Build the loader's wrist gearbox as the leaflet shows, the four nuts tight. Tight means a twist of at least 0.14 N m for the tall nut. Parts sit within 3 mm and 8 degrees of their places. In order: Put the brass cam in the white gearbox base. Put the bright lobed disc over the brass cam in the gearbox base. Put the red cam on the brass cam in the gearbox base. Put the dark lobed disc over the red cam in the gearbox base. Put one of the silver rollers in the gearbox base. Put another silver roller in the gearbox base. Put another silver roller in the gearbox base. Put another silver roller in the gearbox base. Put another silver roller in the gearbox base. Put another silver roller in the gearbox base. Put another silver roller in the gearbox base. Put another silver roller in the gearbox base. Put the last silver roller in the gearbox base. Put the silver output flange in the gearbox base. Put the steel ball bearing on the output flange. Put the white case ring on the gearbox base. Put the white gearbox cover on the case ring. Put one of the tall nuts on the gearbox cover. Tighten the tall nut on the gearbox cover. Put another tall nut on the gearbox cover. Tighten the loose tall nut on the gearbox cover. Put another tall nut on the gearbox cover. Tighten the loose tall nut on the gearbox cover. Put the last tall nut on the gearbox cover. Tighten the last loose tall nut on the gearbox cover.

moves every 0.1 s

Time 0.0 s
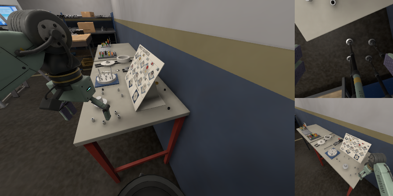C539 R454567307500600500600500491120e424542229 E505539

hold
Re496506505
Re491515511
Re490519515
hold
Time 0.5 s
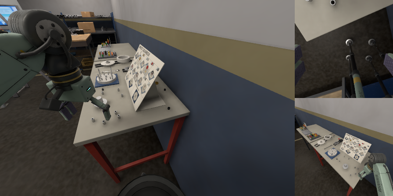C539 R454567307500600500600500491120e422547233 E505539

hold
hold
B501501499
B503506495
B507514490
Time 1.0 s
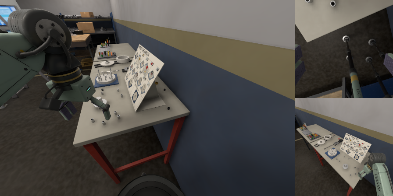C539 R454567307500600500600500491120e421548233 E505539

B511522484
B515529480
B519535475
B521538472
B522540470
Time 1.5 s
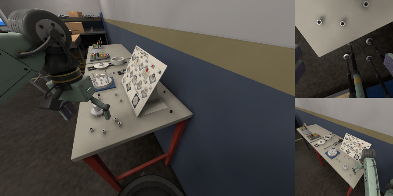C539 R454567307500600500600500491120e423548231 E505539

B522541470
B521539472
B519535474
B516530478
B513525482
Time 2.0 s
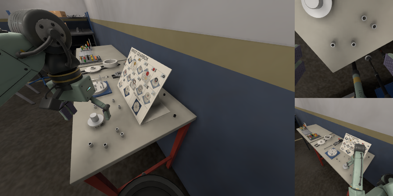C539 R454567307500600500600500491120e422548232 E505539

B509517487
B505509493
hold
hold
hold
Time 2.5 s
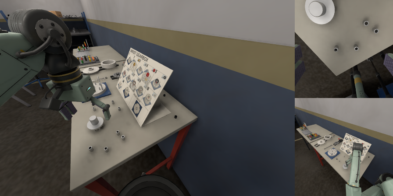C539 R454567307500600500600500491120e421548234 E505539

hold
hold
R500498500
R500491500e500491500
R500483500e500482500
R500475500e500476500
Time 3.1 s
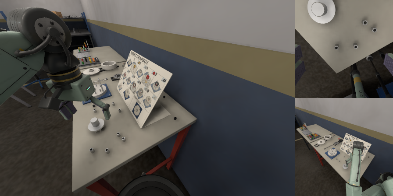C539 R454566307500600500600500491120e421548233 E505539

R500474500e501476501
R500475500e501477501
R500478500e500479501
R500482500e499481500
R500488500e499485499
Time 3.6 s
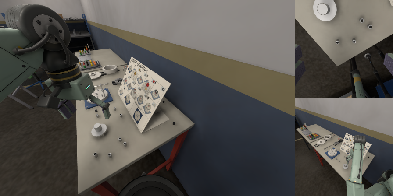C539 R454566307500600500600500491120e422548234 E505539

R500496500
hold
hold
hold
hold
R500499501
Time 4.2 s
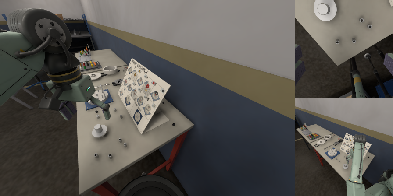C539 R454567307500600500600500491120e421548234 E505539

R499498504501500501500
R497495509504501503500
R496490516507502505500e499499510
R494484523509502506500e498499516
R494478530512503508500e498499521
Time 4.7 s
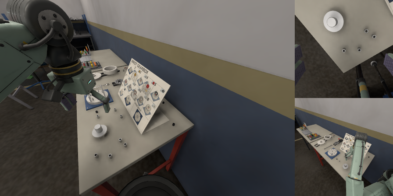C539 R452562314493599510599508489120e421547238 E505539

R493473535515503510500e499498525
R494466539517503511500e500498528
R494458544520503511500e501498532
R496451545522503511500e503498535
R498443545524502511500e504498538
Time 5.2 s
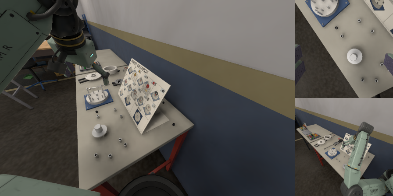C539 R449541336477588542595530490120e421546253 E505539

R499435545526502511500e507497541
R500430542527501510500e509498543
R500427537527499508500e512499544
R500425532528498506500e515499545
R499426526527497504500e518499544
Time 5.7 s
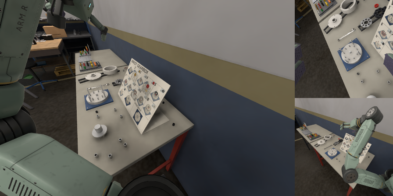C539 R449504355466556575590544508120e427544276 E505539

R496429520526495502500e521499544
R493433515524494500500e524499543
R489441511522493498500e526499541
R486450509519492496500e528500539
R484459508516491495500e530500537
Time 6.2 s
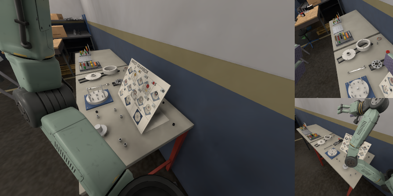C539 R444474362459528587589533532120e440542297 E505539

R483470508513491494500e531501535
R483479509510491493500e531501531
R483488510507491492500e532500528
R485494511505491492500e532500525
R488501512502492493500e530500522
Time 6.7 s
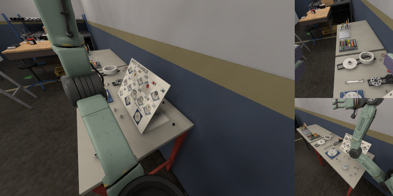C539 R435466367450524584587515547120e456541312 E505539

R490505512500493493500e528500519
R492508511499494494500e526500516
R494509511498494495500e523501513
R497510510498495496500e520501511
R499509508498496497500e516500508
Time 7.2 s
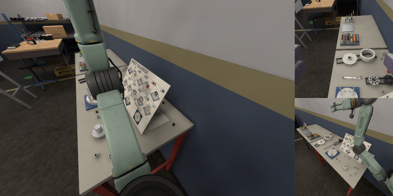C539 R432470372446531578584508554120e469541320 E505539

R499507506498497498500e512500506
R499504504498498499500e508499503
R500502502e505499502
hold
hold
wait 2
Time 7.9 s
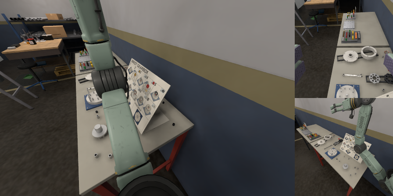C539 R432472374445533576582508556120e473541322 E505539

R502498498501500500500
R505496495503500500500e509500504
R507494492504500500500e517500507
R508494489504499500500e522500508
R508495485505498500500e527500509
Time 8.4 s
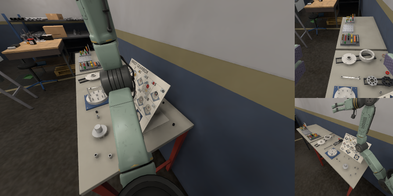C539 R435470370444529578582505557120e479541324 E505539

R507498481506497498500e531501509
R506504479505497496500e536502509
R503512478504497494500e539501508
R501522477502496492500e545500506
R499534478500495490500e548502504
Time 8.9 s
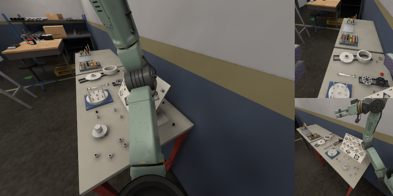C539 R437475359443528577579493560120e498542328 E505539

R499547479497496487500e551502501
R500561481493496485500e553502498
R505573484488497483500e554501494
R512585486484499482500e554502491
R519591485480501482500e552502487
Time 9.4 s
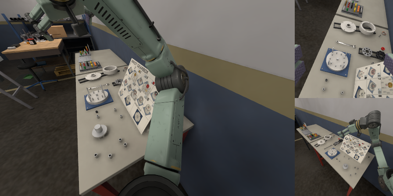C539 R440512350453555569574482565120e525544327 E505539

R527596483477503482500e551502484
R535594480475505483500e548502481
R541591476473506484500e545502479
R545586471472508484500e542502477
R545576467472509486500e536501477
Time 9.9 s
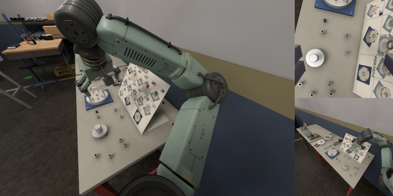C539 R459558338479589541577489563120e550545317 E505539

R543565464474510488500e531501478
R540553464476510490500e527501479
R536543465478509491500e523501480
R528532470482508493500e517501484
R521524475485507495500e514501487
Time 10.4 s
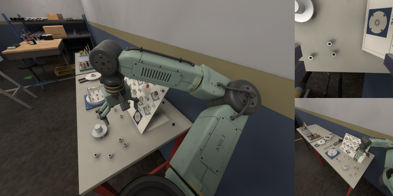C539 R476581322496599510585498553120e564546306 E505539

R514515482490504496500e508500492
R508508490494502498500e504500496
hold
hold
hold
Re500496497
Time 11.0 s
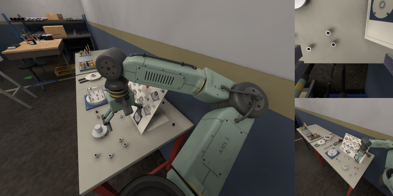C539 R480585317499600500587500549120e567547304 E505539

Re501484488
Re501474480
Re501469476
Re499470475
Re497473477
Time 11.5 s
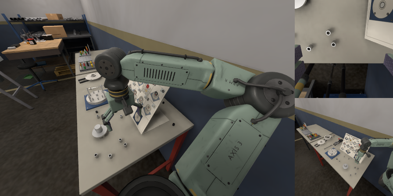C539 R480585317500600500587500549120e567534294 E505539

R500500500500500500500
hold
hold
R502501499500500500460
R505502497500500500460e506510503
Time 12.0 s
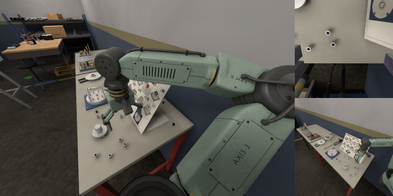C539 R480585317500600500587500549120e566531291 E505539

R514504495500500500460e514523504
R523506493500500500460e521531500
R533508492500500500460e527531487
R541510492500500500460e531530474
R545511493500500499460e531529467
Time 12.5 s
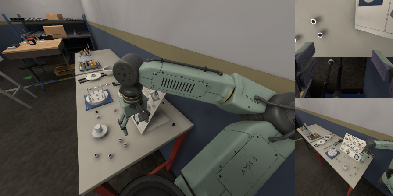C539 R491588314499600500587500549089e578545287 E505539

R547511494500500499462e528526461
R548510497e524514450
R548508499e519505445
R548508503e513500446
R546509508e508501455
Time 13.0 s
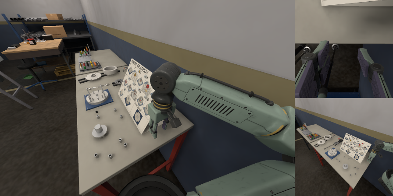C539 R518594313499600500587500550046e590554262 E505539

R545510513e504503467
R545509518e502498471
R545509520e501500480
R543508522e502505489
R536507525e502508502
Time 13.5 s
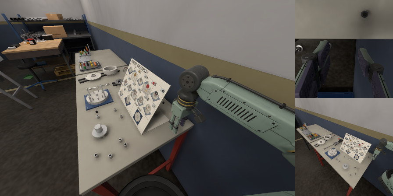C539 R541598321499600500587501550046e592555249 E505539

R529504529e501505512
R521502531e500503519
R514502530e498499521
R508502521
R503500512
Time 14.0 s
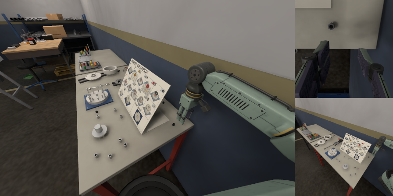C539 R552600335500600500587501550046e592557256 E505539

R501499505
hold
hold
hold
Re498493498
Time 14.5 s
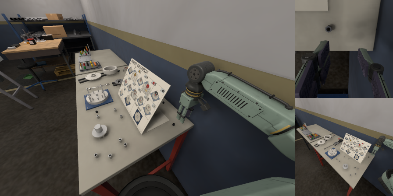C539 R552600336500600500587500550046e592557257 E505539

Re495482495
Re492473492
Re490470491
Re491475493
hold
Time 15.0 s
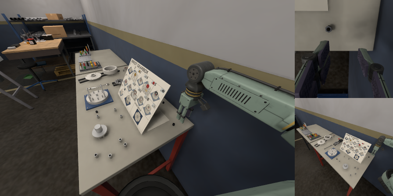C539 R552600336500600500587499549046e588545253 E505539

hold
hold
R499500501
R498500503e503508506
R494501509e504514515
R490502516e502512522
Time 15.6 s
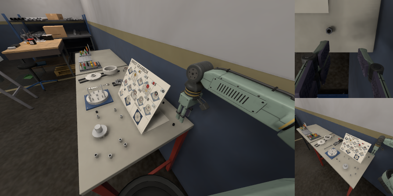C539 R551600338500600500587500549046e589547256 E505539

R486503524e496503530
R482503530e493499535
R480504534e490498538
R479504536e488498539
R480504536e487500538
